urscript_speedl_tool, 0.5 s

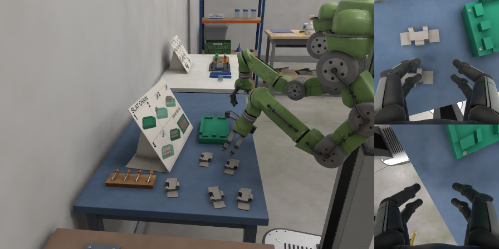R 293 583 1479, 0 100 0, -88 0 48, 63, tips 18 -40 147, 18 40 146, -18 40 146, -18 -40 146. L 176 612 1072, -38 91 16, 39 0 92, 63, tips 18 40 147, 18 -40 146, -18 -40 146, -18 40 146. Base. Camera 672, -1 43 90, 100 2 0

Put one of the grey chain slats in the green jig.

speedl(in_tool([0.000, -0.001, -0.001, 0.00, 0.00, 0.00]), a=5) # right
rq_move(127) # right
set_thumb([0.000, 0.000, 0.000]) # right
set_index([0.000, 0.000, 0.000]) # right
set_middle([0.000, 0.000, 0.000]) # right
set_ring([0.000, 0.000, 0.000]) # right
speedl(in_tool([-0.033, -0.095, 0.037, 0.00, 0.00, 0.01]), a=5) # left
rq_move(127) # left
set_thumb([0.000, 0.000, 0.000]) # left
set_index([0.000, 0.000, 0.000]) # left
set_middle([0.000, 0.000, 0.000]) # left
set_ring([0.000, 0.000, 0.000]) # left
set_base([0.000, 0.000, 0.000])
